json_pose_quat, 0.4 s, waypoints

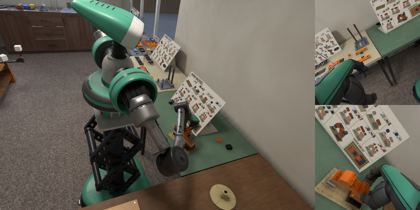R 381 -189 126, -2 -12 -99, 98 18 -4, 25, tips 15 26 124, 23 66 125, 6 66 124, -11 43 56, -22 42 51. L 114 503 142, 3 -17 -98, -100 2 -3, 50, tips 15 -14 124, 24 -79 125, 7 -79 125, -10 -40 66, -21 -39 59. Base. Camera -195 -785 884, 40 69 -60, 90 -42 11
{"right": {"position": [0.381, -0.189, 0.126], "rotation": [0.032, 0.636, 0.769, -0.053], "gripper": 0.025, "thumb": [0.015, 0.026, 0.124], "index": [0.023, 0.066, 0.125], "middle": [0.006, 0.066, 0.124], "ring": [-0.011, 0.043, 0.056], "little": [-0.022, 0.042, 0.051]}, "left": {"position": [0.114, 0.503, 0.142], "rotation": [0.050, 0.698, -0.711, 0.072], "gripper": 0.050, "thumb": [0.015, -0.014, 0.124], "index": [0.024, -0.079, 0.125], "middle": [0.007, -0.079, 0.125], "ring": [-0.010, -0.040, 0.066], "little": [-0.021, -0.039, 0.059]}, "base": [0.000, 0.000, 0.000]}

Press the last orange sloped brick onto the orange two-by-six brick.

{"right": {"position": [0.380, -0.190, 0.126], "rotation": [0.030, 0.635, 0.770, -0.054], "gripper": 0.010, "thumb": [0.018, 0.056, 0.113], "index": [0.022, 0.051, 0.120], "middle": [0.005, 0.053, 0.120], "ring": [-0.011, 0.044, 0.055], "little": [-0.021, 0.042, 0.051]}, "left": {"position": [0.114, 0.503, 0.143]}}
